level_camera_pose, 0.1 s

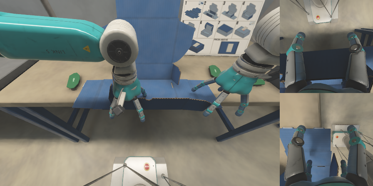R 263 268 192, 1 100 1, -70 1 -71, 126, tips 0 -72 124, 73 0 123, 0 73 123, -73 0 123. L -38 291 188, 0 100 -2, -78 -1 -63, 126, tips 0 72 123, 73 0 123, 0 -73 123, -73 0 123. Base. Head 0 50. Camera 1105, 0 77 64, 100 0 0
R566567298501600501430501429126t500500500i500500500m500500500r500500500 L491573297500600498422499437126t500500500i500500500m500500500r500500500 B500500500 E500500

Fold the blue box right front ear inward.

R566567298501600500430501429126i499500500m500499500 L490575297500600495422497438117i499500500m500507503r503500501
